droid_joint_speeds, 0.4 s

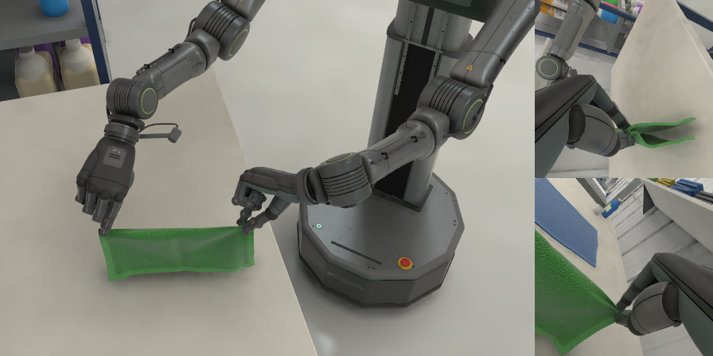R joints 55 19 50 30 -46 -33, 966 -292 163, 43 -12 -90, 82 46 33, 0, tips 17 47 148, 19 64 150, 8 53 74, -12 51 67, -26 50 60. L joints 62 0 45 58 -77 -108, 828 -66 162, 48 -33 -81, 42 90 -12, 0, tips 17 -45 149, 20 -63 150, 8 -54 75, -12 -51 66, -26 -50 60. Torso joints 860. Camera 1467 323 1120, -59 -32 -74, -48 87 1

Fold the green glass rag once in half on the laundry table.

[0.02, 0.00, -0.01, 0.01, 0.02, 0.02, 1.00, 0.000, 0.000, 0.000, 0.000, 0.000, 0.000, 0.000, 0.000, 0.000, 0.000, 0.000, 0.000, 0.000, 0.000, 0.000, 0.02, 0.02, -0.01, 0.01, 0.01, 0.03, 1.00, 0.000, 0.000, 0.000, 0.000, 0.000, 0.000, 0.000, 0.000, 0.000, 0.000, 0.000, 0.000, 0.000, 0.000, 0.000, 0.000]
